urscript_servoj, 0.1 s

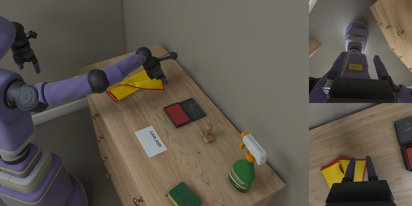R joints -44 115 39 51 92 -61 40, 420 -554 906, 29 -43 -85, -82 -57 0, 26. L joints 120 8 -69 114 119 -102 113, 225 -35 988, 0 0 -100, 0 -100 0, 68. Torso joints 235. Camera -471 -773 1756, 65 19 -74, 30 -95 1
servoj([-0.7748, 2.0079, 0.6798, 0.8951, 1.6108, -1.0604, 0.7044]) # right
rq_move(157) # right
servoj([2.0932, 0.1479, -1.1970, 1.9938, 2.0795, -1.7853, 1.9704]) # left
rq_move(0) # left
set_torso([0.235])

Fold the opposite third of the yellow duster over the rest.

servoj([-0.7729, 2.0067, 0.6789, 0.8980, 1.6093, -1.0612, 0.7066]) # right
